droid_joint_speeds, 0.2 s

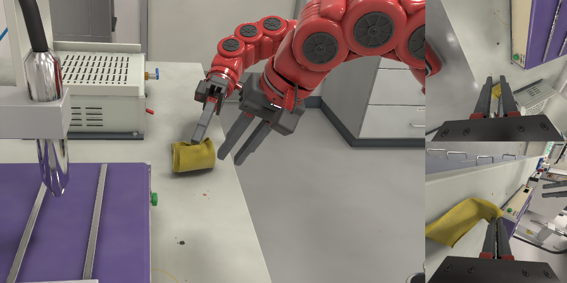R joints 52 15 -22 7 33 -26 -10, 716 -75 70, 39 80 -46, 2 49 87, 2. L joints -22 15 29 20 65 -35 -78, 685 108 148, 32 -30 -90, 94 -5 35, 17. Torso joints 743. Camera 816 655 483, -15 -86 -49, -99 13 8

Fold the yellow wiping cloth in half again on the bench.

[-0.33, 0.16, 0.42, -0.15, 0.76, -0.02, -0.49, 1.00, 0.00, 0.00, 0.00, 0.00, 0.00, 0.00, 0.00, 0.79, 0.000]
